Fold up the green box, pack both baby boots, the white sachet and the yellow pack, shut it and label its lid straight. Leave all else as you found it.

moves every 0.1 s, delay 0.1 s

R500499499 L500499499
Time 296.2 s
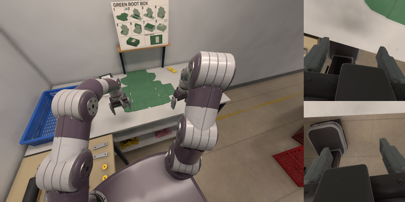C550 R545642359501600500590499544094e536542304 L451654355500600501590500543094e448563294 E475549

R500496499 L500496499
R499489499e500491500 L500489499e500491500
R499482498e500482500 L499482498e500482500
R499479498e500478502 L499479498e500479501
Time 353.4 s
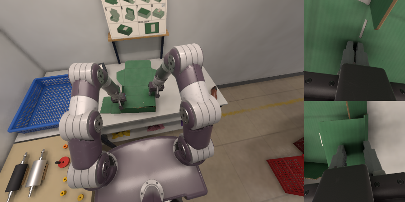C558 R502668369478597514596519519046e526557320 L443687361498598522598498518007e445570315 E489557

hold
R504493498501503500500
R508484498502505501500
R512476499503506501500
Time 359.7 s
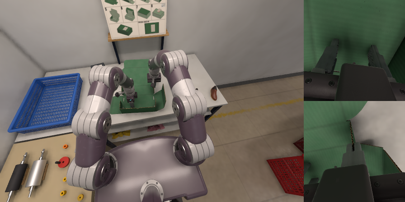C558 R504670390500599511600499509002e521570332 L463688362500600501507501400059e458576319 E489557

R504498488
R504498481499500499504
R503499477
R504502476
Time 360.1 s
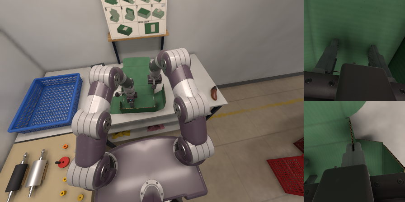C558 R505669385499599512600500509003e521566330 L463688362500600501506501400059e458576319 E489557

R504504476
R504506476498501499504
R504508477
R504510479
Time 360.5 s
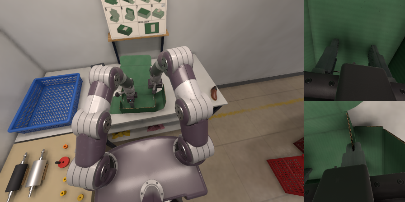C558 R506671376499599512600500509003e522563326 L463688362500600501506501400059e458576319 E489557

R504512482
R503512485
R503512487
R503512489
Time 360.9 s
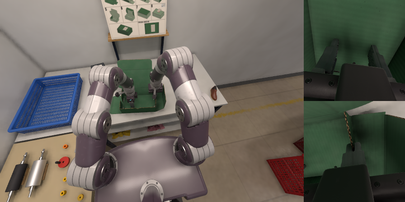C558 R506675371499599512600500510003e521562325 L463688362500600501506501400059e458576319 E489557

R503511490
R502507494
hold
R502504497498501499500
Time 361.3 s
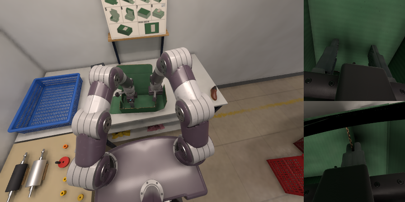C558 R507677368499599512600500510003e520563325 L464688362500600501506501400059e458576319 E489557

hold
hold
L500496498499497500500
L501482497500494500500
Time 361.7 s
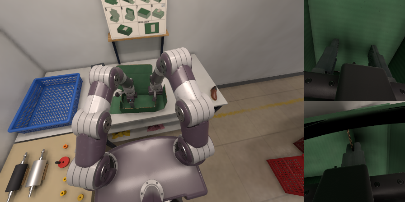C558 R507677368499599512600499510003e520563325 L464688362500600501506501400060e458576319 E489557

L500474498502486500500
L499475497502477500500
R502503497 L497477497503471500500
L496478498503468499478
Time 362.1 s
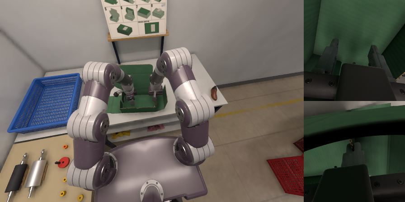C558 R507677367500599511600499509002e520563324 L463679360500600503531503405060e457569315 E489557

R501503497499501500504 L495478498503466499500
L493479498504466499500
L489482498505467498500
R501503498499500499500 L485485499506467496500
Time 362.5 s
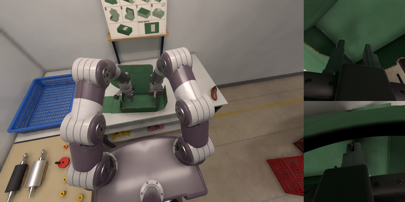C558 R507678367499599511600500509002e521563324 L461670360499600509572507431038e456561309 E489557

L482485499507467496500
L481486499507467496500
L480490500508468495500
L478495500508470495500
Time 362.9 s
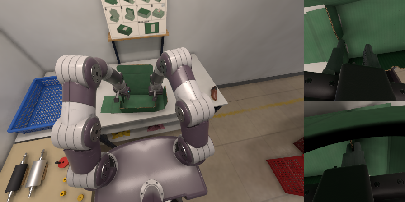C558 R507678367500599511600499509002e520563324 L453664360499598519596506473038e452555304 E489557

L478506500508475496500
L481518501507481497500
L488534503504490498500
L496543505502497500500
